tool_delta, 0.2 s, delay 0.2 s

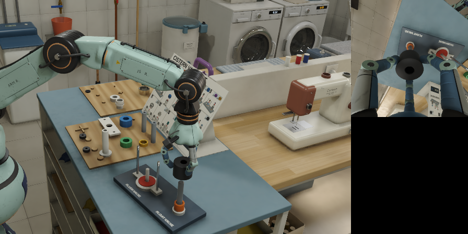R 68 701 995, 0 100 0, -43 0 90, 51, tips 0 -32 146, 29 17 146, -30 17 146. Base. Camera 902, 3 48 88, 100 -6 0

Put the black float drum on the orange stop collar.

R498503510500500500485t500515495i482488492m519490493 B500500500
